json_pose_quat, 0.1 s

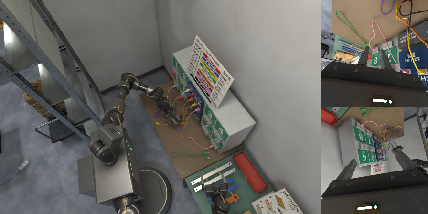R 540 -171 400, 18 80 -57, -98 22 0, 110. L 476 325 220, 38 -45 -81, 79 61 3, 30. Base. Camera 308 -339 1643, 5 50 -86, 96 -26 -10
{"right": {"position": [0.540, -0.171, 0.400], "rotation": [0.361, -0.553, 0.693, 0.289], "gripper": 0.110}, "left": {"position": [0.476, 0.325, 0.220], "rotation": [0.284, 0.426, 0.850, -0.123], "gripper": 0.030}, "base": [0.000, 0.000, 0.000]}

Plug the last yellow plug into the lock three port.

{"right": {"position": [0.540, -0.171, 0.399]}, "left": {"position": [0.452, 0.327, 0.200], "rotation": [0.244, 0.539, 0.791, -0.153]}}
